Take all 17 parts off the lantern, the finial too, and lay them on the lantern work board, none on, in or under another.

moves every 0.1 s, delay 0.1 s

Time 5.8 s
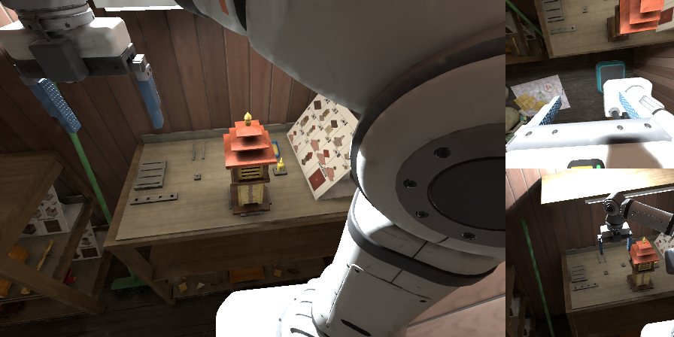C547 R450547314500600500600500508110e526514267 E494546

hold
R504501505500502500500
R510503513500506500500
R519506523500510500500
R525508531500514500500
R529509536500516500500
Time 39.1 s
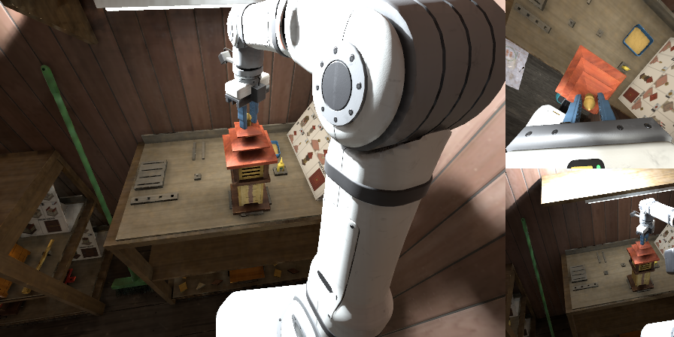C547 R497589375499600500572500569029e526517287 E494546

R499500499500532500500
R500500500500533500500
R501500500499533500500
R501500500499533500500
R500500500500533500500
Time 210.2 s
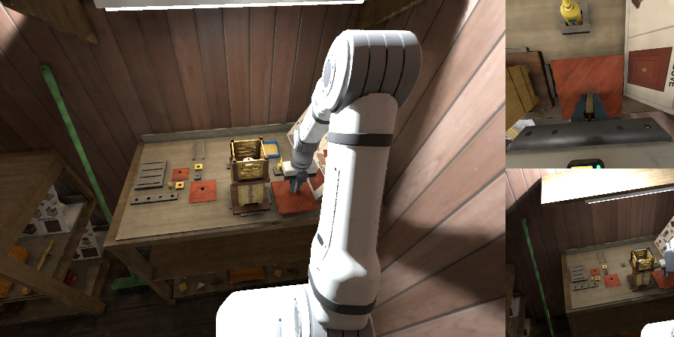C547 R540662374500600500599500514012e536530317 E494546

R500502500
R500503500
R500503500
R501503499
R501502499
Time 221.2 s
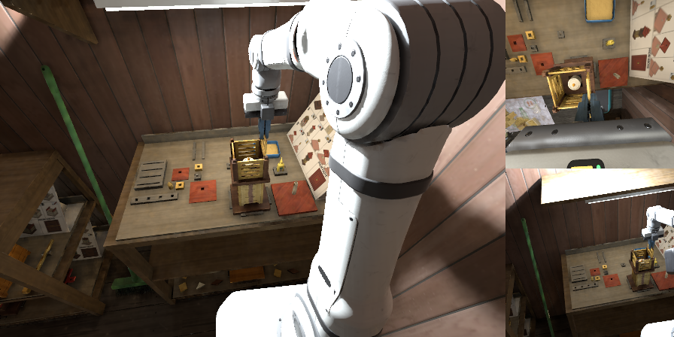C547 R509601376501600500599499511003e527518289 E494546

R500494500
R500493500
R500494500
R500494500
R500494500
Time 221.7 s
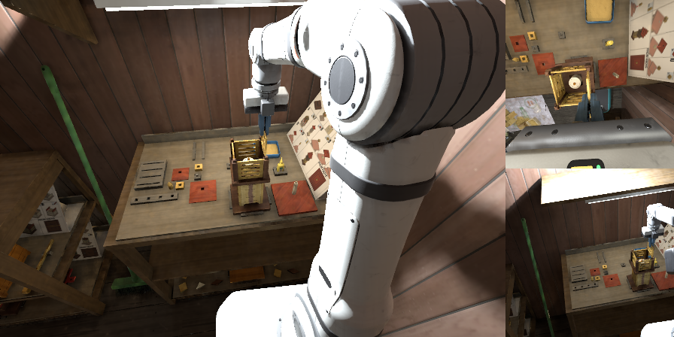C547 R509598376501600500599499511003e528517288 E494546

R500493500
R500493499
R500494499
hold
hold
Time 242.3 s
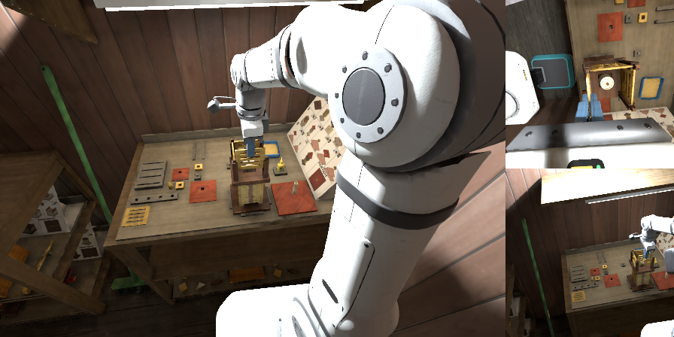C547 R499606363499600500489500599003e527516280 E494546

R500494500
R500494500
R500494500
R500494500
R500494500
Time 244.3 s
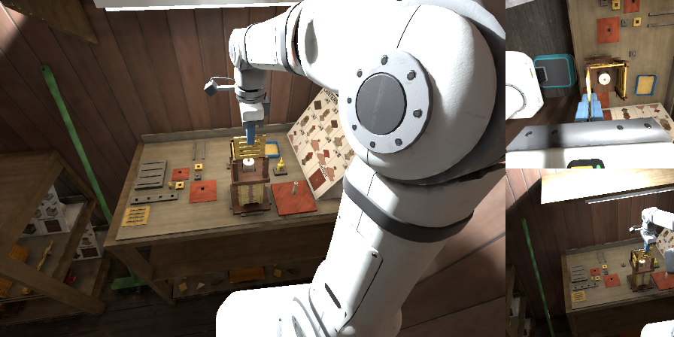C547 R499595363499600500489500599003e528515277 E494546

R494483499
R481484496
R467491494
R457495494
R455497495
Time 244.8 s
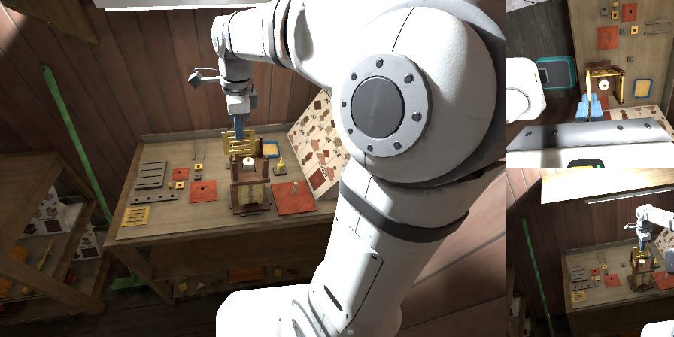C547 R489590361500600500489500599003e527515277 E494546

R455500495
R456505495
R457511496503500501500
R459516497507500501500
R461522496510499502500
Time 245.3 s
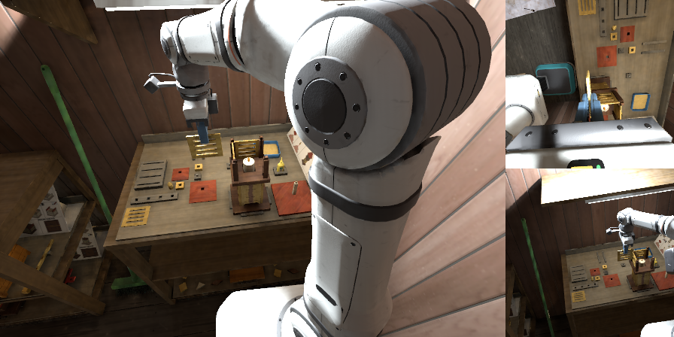C547 R467592359500600503489497599003e520517282 E494546

R462525496511499502500
R463527498511500502500
R464528499511500502500
R465529499511500502500
R465528498511500502500
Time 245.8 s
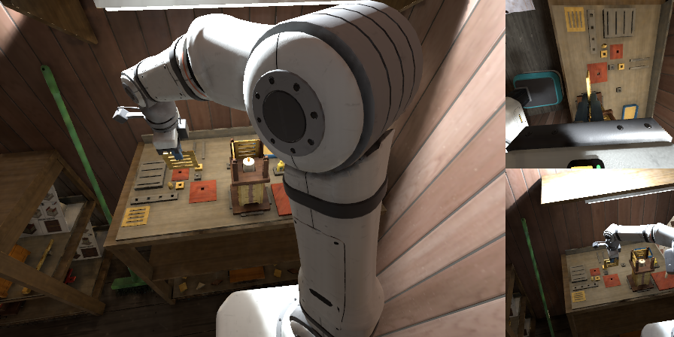C547 R447606358497598522488478597003e513518284 E494546

R465527498510500502500
R464527499510500502500
R463527500511499502500
R464528500511499502500
R468529500511500502500
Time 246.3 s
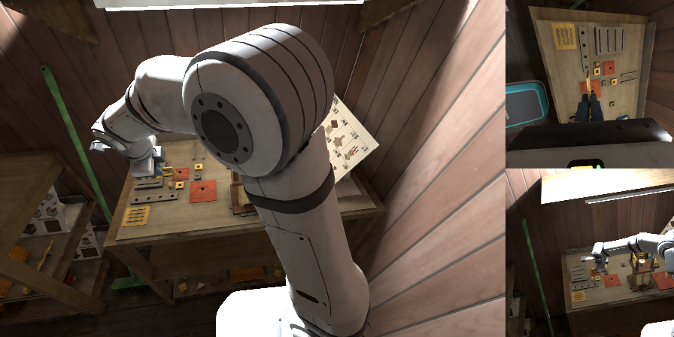C547 R429620358495592539489460591003e501523287 E494546

R473529500511500502500
R481529499513500502500
R488529498514500502500
R494530497515500502500
R497530497515500502500
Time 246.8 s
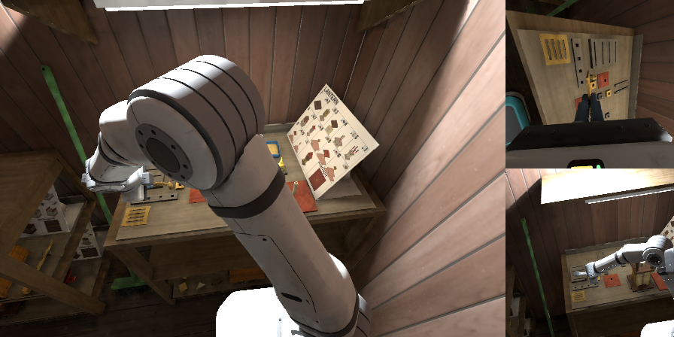C547 R418635358492581558491441580003e487529289 E494546

R499530497515500502500
R499530497515500502500
R500530497515500502500
R500531498514500502500
R500532498
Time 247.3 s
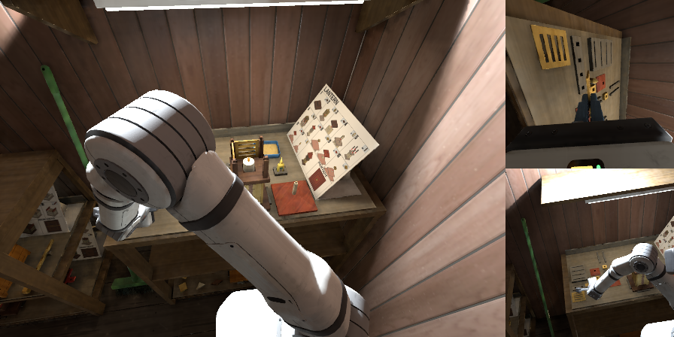C547 R418651356491563577492422562003e475537289 E494546

R500531499503500501500
R501525500
R501519499
R500510499
hold
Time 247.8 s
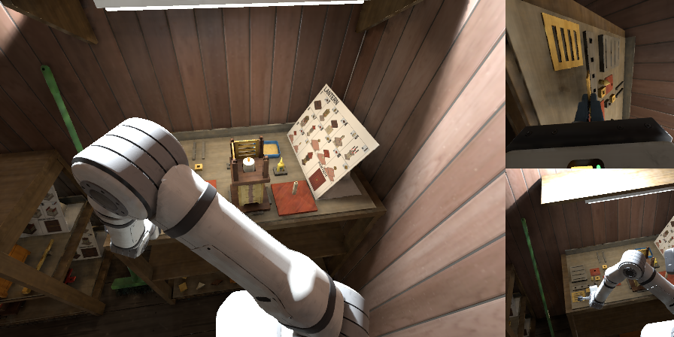C547 R418664356490559580493419558003e465547292 E494546

hold
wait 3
R501501500
R501502500
R501503500
R500503500
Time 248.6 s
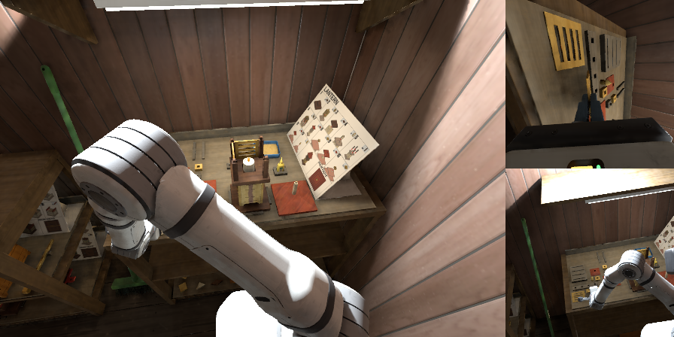C547 R418664356490559580493419558003e464548292 E494546

R500503500
R500503500
R501503500
R501503499
R500503499
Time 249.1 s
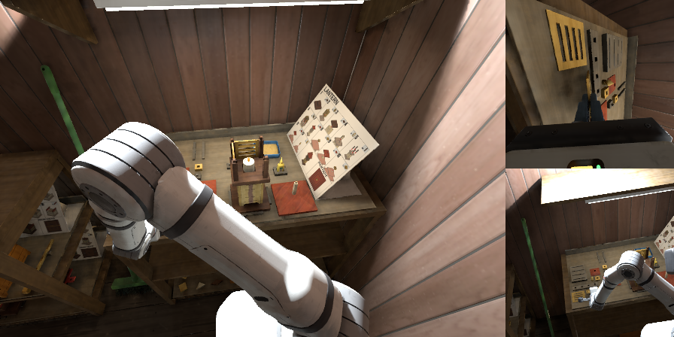C547 R418666356490559580493419558003e463549292 E494546

R500503499
R500503500
R500503500
R500500500
hold
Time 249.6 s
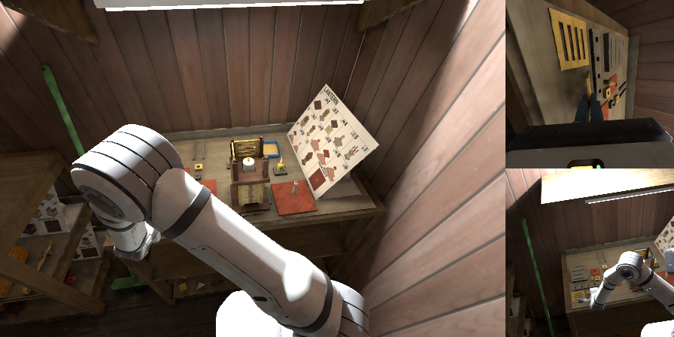C547 R418667355490558581493419558003e462550293 E494546

hold
hold
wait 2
R500499500500500500515
R500499501500500500510
hold
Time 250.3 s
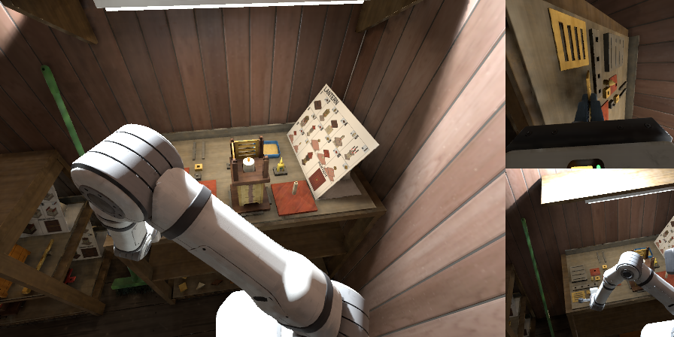C547 R418667355490559580493419558003e462550292 E494546

R500500500
R500500500500500500510
hold
R500500500
hold
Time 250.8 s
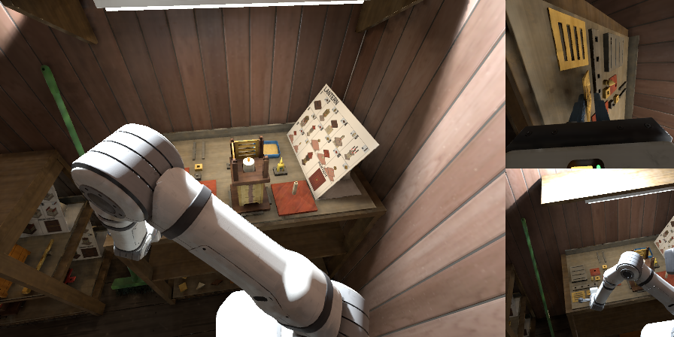C547 R418667356490559580493419558020e462550293 E494546

R500500499500500500511
hold
hold
hold
R500500500500500500510
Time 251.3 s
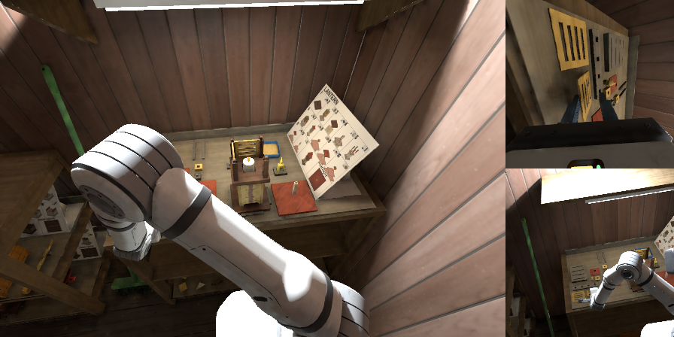C547 R418667355490559580493419558034e462550293 E494546

hold
hold
hold
R500499500500500500511
hold
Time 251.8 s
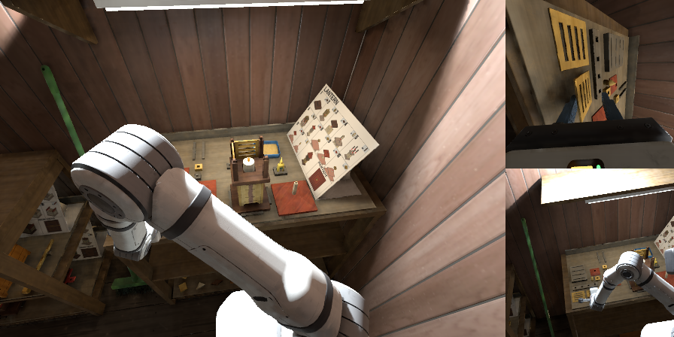C547 R418667355490559580493419558049e462550293 E494546

hold
hold
R500500500500500500510
hold
hold
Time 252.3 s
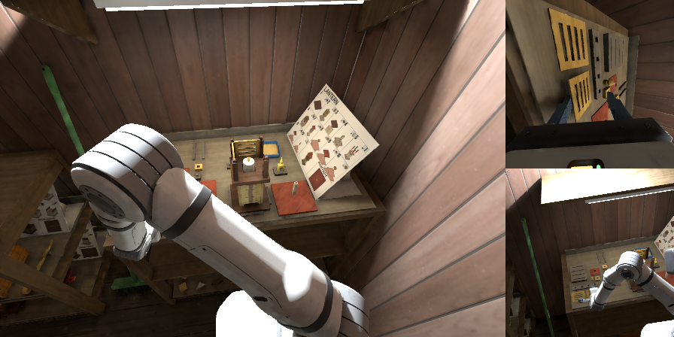C547 R418667355490559580493419558065e462550292 E494546

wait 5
R501500497
R501499495
R501499493
R501499492
R502499492
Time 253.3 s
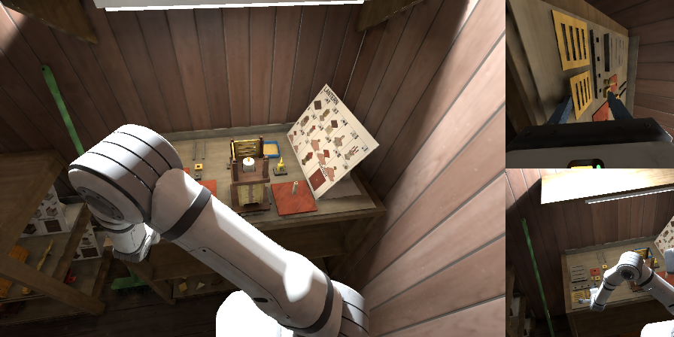C547 R418667354490559580493419558065e462549292 E494546

R501497493
R501496495
R500495495
R500494495
R500494495
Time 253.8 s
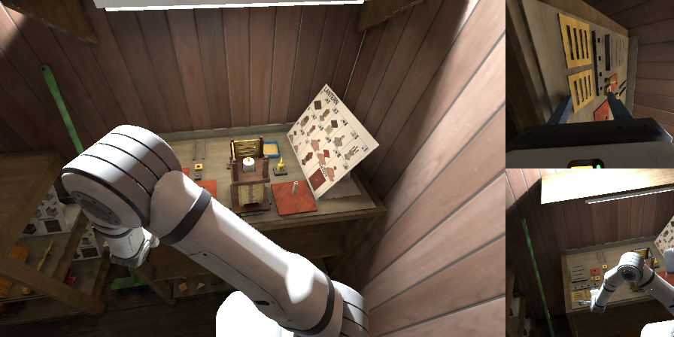C547 R419666350490559580493419558065e463548289 E494546

R501494496
R502494496
R502494496
R501494496
R500496497
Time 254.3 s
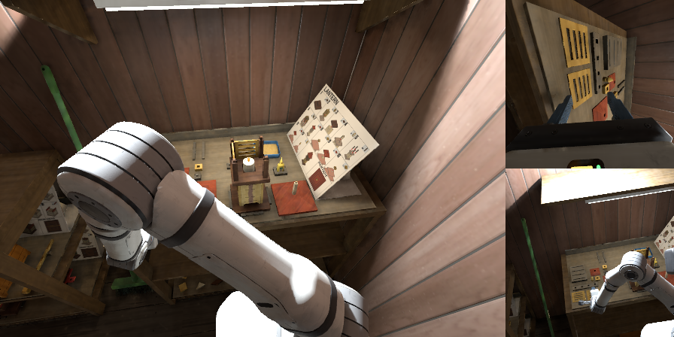C547 R419663348490559580493419558065e465545287 E494546

hold
hold
hold
R500490499500500500496
R500478499
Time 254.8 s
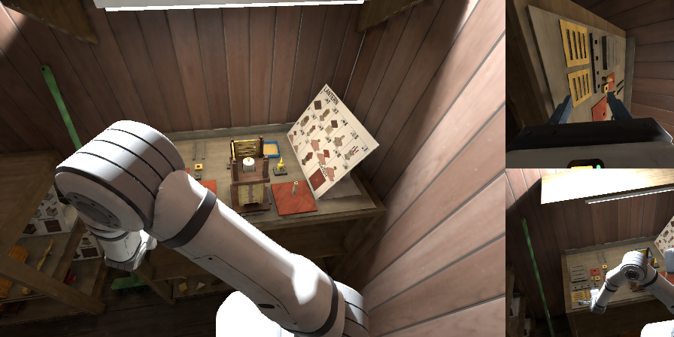C547 R419661347490559580493419558065e465544287 E494546

R503466499499500500500
R506461500497500500500
R511462503492500499496
R517465506487500498500
R522467509485500497496
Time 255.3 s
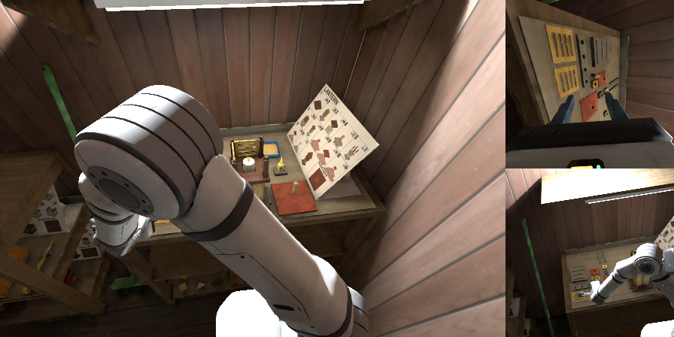C547 R422644348490565576493424564057e478533284 E494546

R524468510485500498500
R523468510485500498496
R521468509484500498500
R521468509484500497496
R522468510484500497500
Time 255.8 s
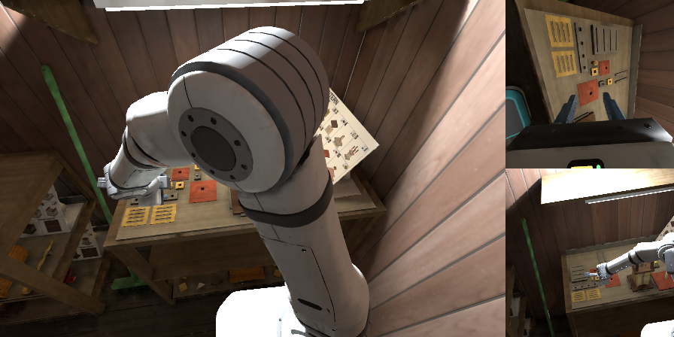C547 R434628352492583555490444582046e499522283 E494546

R524471511485500497496
R526474512485500498500
R530480514486500498496
R534484517488500498500
R537487518489500498496
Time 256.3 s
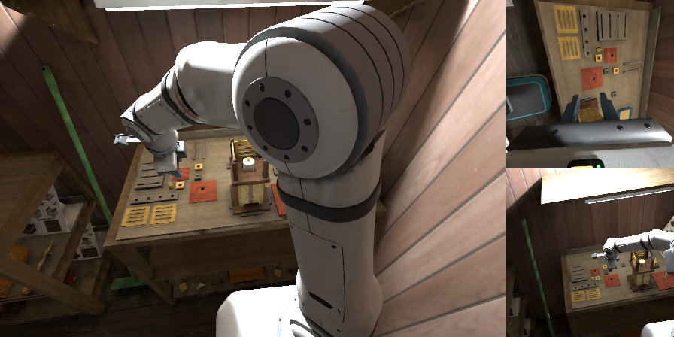C547 R448615359496595532489467594037e511519283 E494546

R538488519489500498500
R539488518489500498496
R540489518489500498500
R540489518489500498496
R540490520490500498500
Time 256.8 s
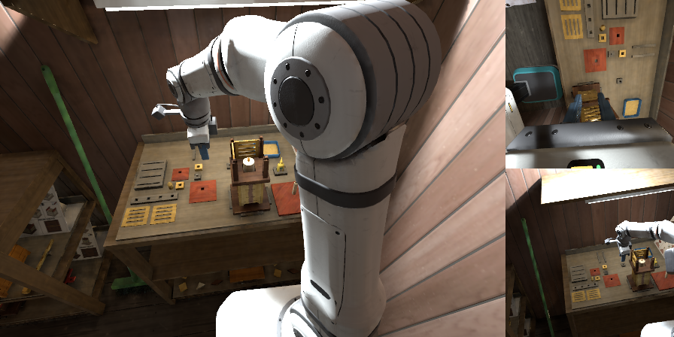C547 R467608368498599513488487598026e516518287 E494546

R538493522491501499496
R537495523492501499500
R536499525496500499496
R535503526
R530510524500500499500
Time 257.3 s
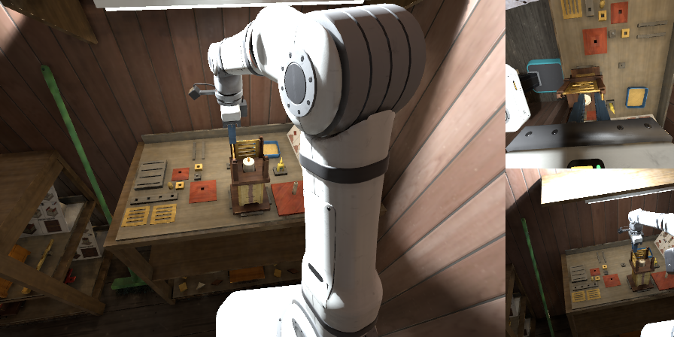C547 R487606379499600501488499599017e520520295 E494546

R524516521
R514523513
R506527505
R501524500501500500503
R500518500
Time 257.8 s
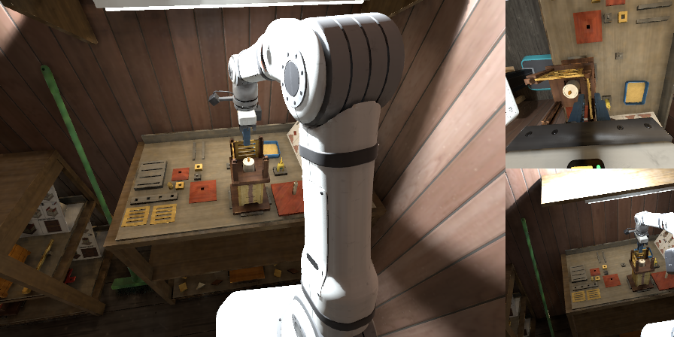C547 R495616387500600500488500599017e521523303 E494546

R501510500
R500503500500500500496
R500500500
hold
hold
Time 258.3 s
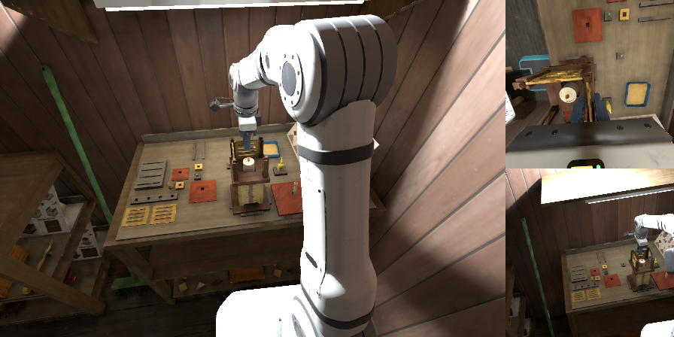C547 R496620387500600501488499599016e520524305 E494546

hold
R500500499500500500496
hold
R500500500500500500497
hold
R500499500500500500497
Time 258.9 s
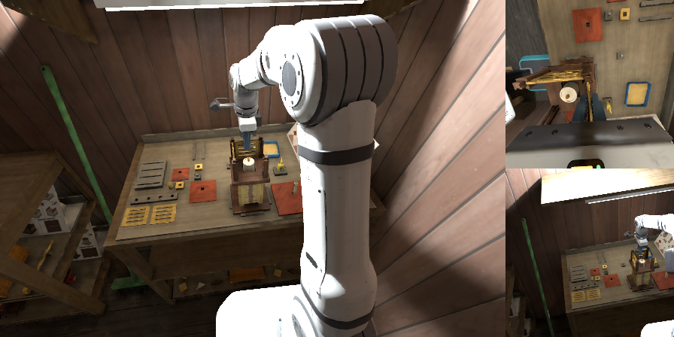C547 R496620387500600501488499599009e520524305 E494546

hold
R500500500500500500497
R500500500
hold
R500499500500500500506
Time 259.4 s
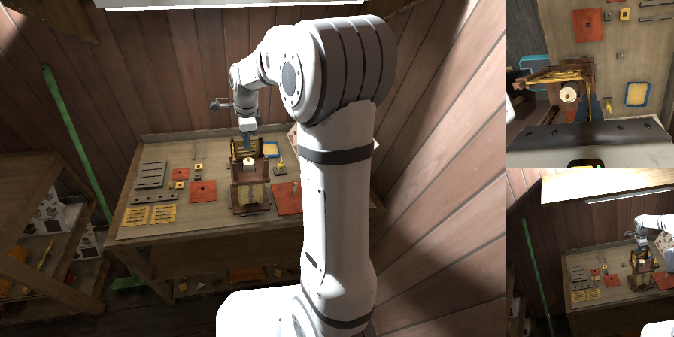C547 R496620387500600501488499599003e520524305 E494546

hold
R500500500
hold
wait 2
R500499500
R500496500
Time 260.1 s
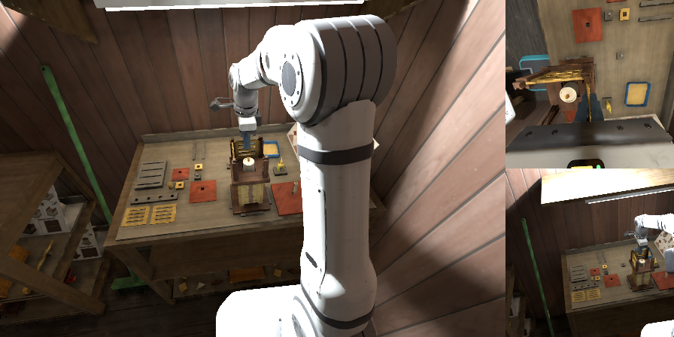C547 R496620387500600501488499599004e520524305 E494546

R500494500
R500493500
R500493500
R500494500
R500494500
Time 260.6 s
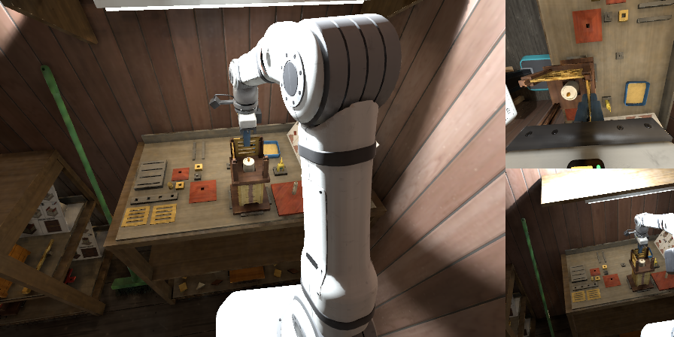C547 R496617387500600501488499599004e521524304 E494546

R500494500
R500493500
R500493499
R500493499
R500494500
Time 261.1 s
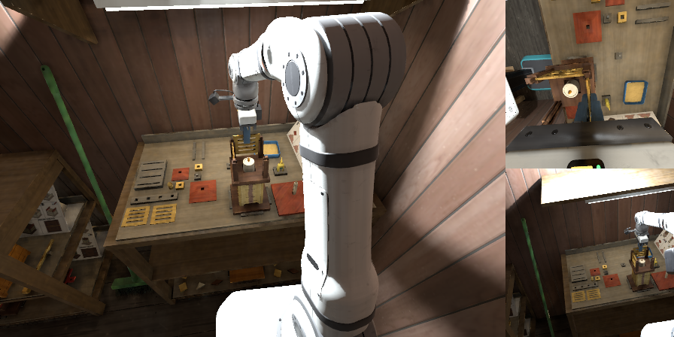C547 R496614386500600501488499599004e521523303 E494546

R500494500
R500494500
R500494500
R500494500
R500494500
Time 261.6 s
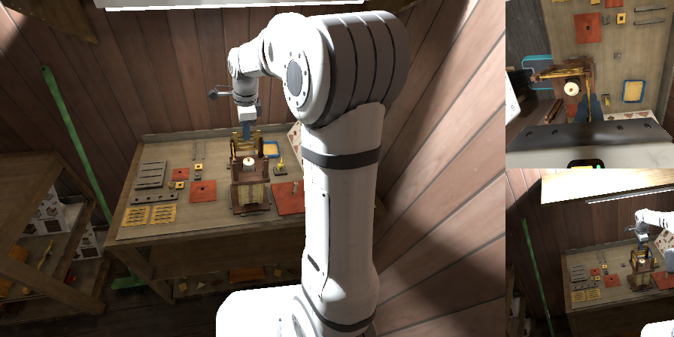C547 R495611387500600501488499599004e521523302 E494546

R500493500
R500493500
R500493499
R500494499
R500494499
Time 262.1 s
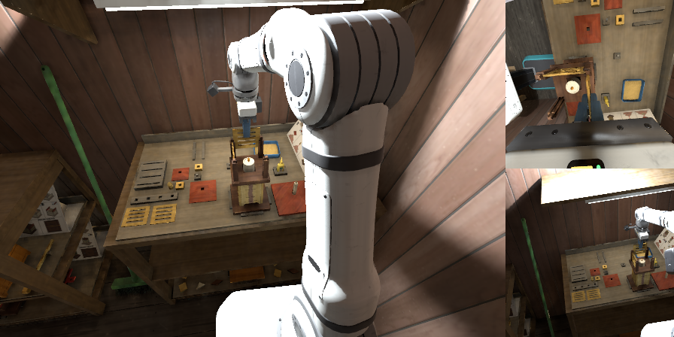C547 R496607386500600501488499599004e521522301 E494546

R500494500
R500494500
R500494499
R500494499
R500494500
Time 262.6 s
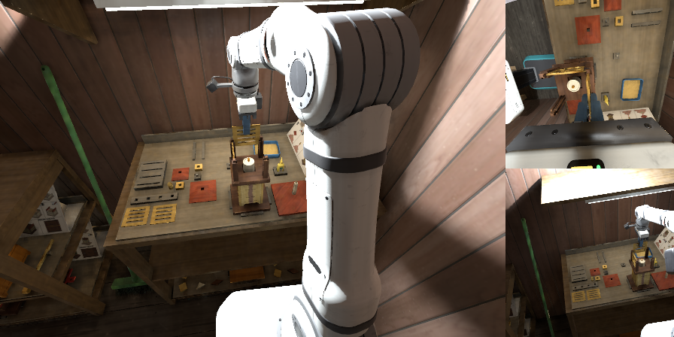C547 R495604386500600501488499599004e522522300 E494546

hold
hold
hold
R500499500
R500497500
R500495500501500500500
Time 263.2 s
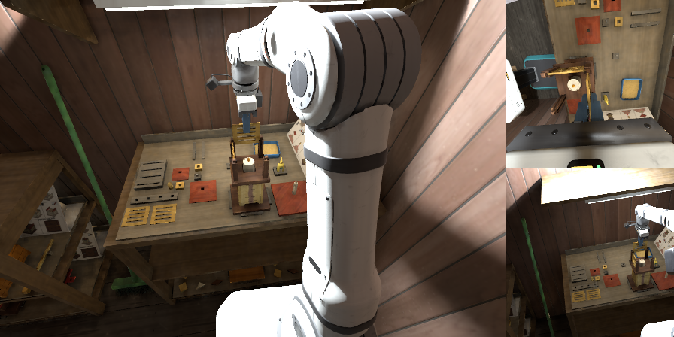C547 R495603386500600501488499599004e522522300 E494546

R500494499503500500500
R500494498504500500500
R500494497505500501500
R500495497505500501500
R500496497506500501500
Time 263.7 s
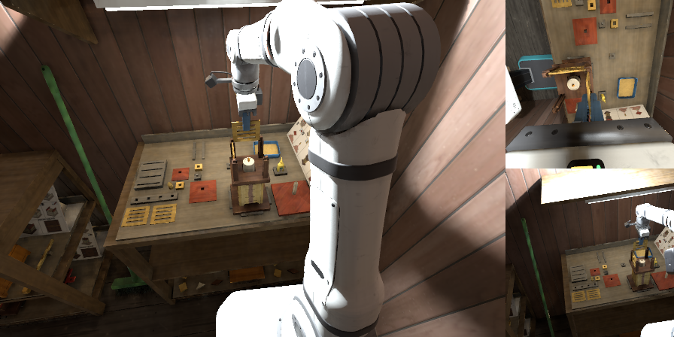C547 R495600386499600506488493599004e523520296 E494546

R500496497506500501500
R500496496507500501500
R501495496506500501500
R501495497506500501500
R501495497506500501500
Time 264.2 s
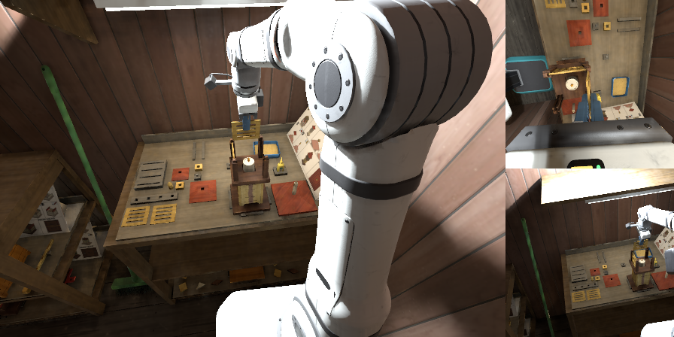C547 R496598384497598517488483598004e525518289 E494546

R500495497506500500500
R500494497505500500500
R500495498505500501500
R501495498505500501500
R501494497505500501500
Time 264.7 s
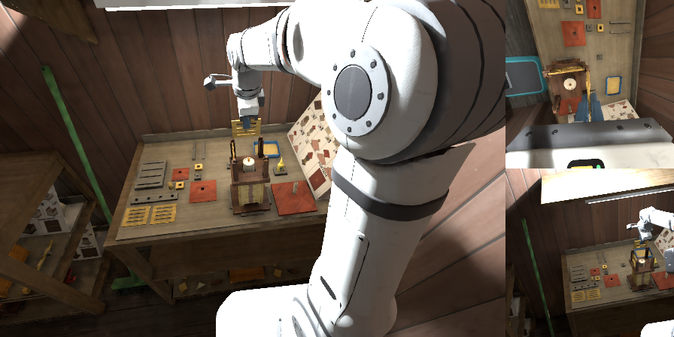C547 R496596383496596527489473596004e526516282 E494546

R500496497504500500500
R500498499
hold
hold
R499499499
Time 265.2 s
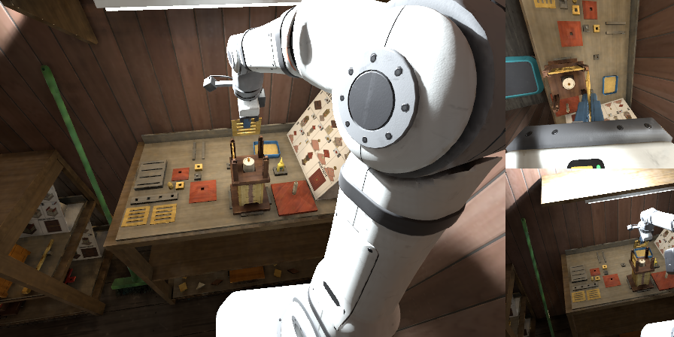C547 R496595382496595531489469594004e528515279 E494546

R493494497502500501500
R485489493504500501500
R472490489
R460495487502500500500
R454500487502500500500
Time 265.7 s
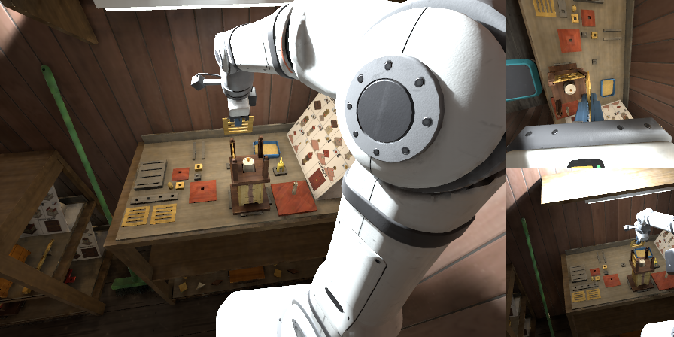C547 R488591379496594535489465593004e527515276 E494546

R454502486
R456502485501499501500
R458506485501499501500
R463514486502500501500
R468523485503500501500
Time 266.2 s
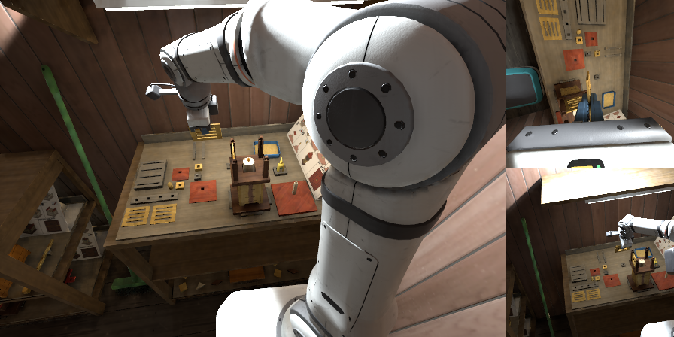C547 R465593372496593537489462592004e522516278 E494546

R473531485504500501500
R476537485504500501500
R477539486504500501500
R478538487504499501500
R478538487504499501500
